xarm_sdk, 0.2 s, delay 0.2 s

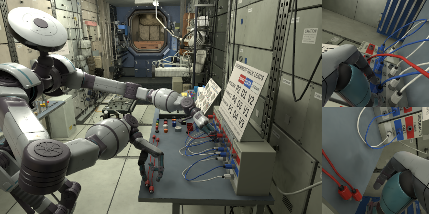R 663 -250 68, 2 -65 -76, 100 4 -1, 19, tips 21 31 153, 23 85 155, 9 55 93. L 976 31 115, 64 -31 -70, 0 91 -40, 14, tips 22 -34 153, 23 -82 155, 9 -54 93. Base. Camera 746 -1047 653, -5 95 -32, 100 5 -1
right.set_servo_cartesian([662.8, -250.5, 68.5, -179.5, 40.4, 92.4])
right.set_gripper_position(132)
right.move_thumb(21.2, 31.1, 153.0)
right.move_index(23.0, 85.4, 155.0)
right.move_middle(8.5, 54.7, 93.0)
left.set_servo_cartesian([975.8, 31.3, 115.1, -150.0, 36.0, -161.1])
left.set_gripper_position(97)
left.move_thumb(21.5, -34.1, 153.5)
left.move_index(22.9, -81.9, 154.8)
left.move_middle(8.7, -54.2, 92.7)
base.move(0.0, 0.0, 0.0)

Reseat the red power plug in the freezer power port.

right.set_servo_cartesian([662.4, -250.3, 68.7, -179.5, 40.4, 92.4])
right.set_gripper_position(130)
right.move_thumb(21.4, 31.1, 153.0)
right.move_index(23.0, 85.2, 155.0)
right.move_middle(8.5, 54.8, 93.2)
left.set_servo_cartesian([978.0, 29.8, 112.0, -150.1, 36.1, -161.0])
left.set_gripper_position(91)
left.move_thumb(21.6, -36.5, 153.5)
left.move_index(23.3, -80.4, 154.8)
left.move_middle(8.6, -55.0, 92.8)
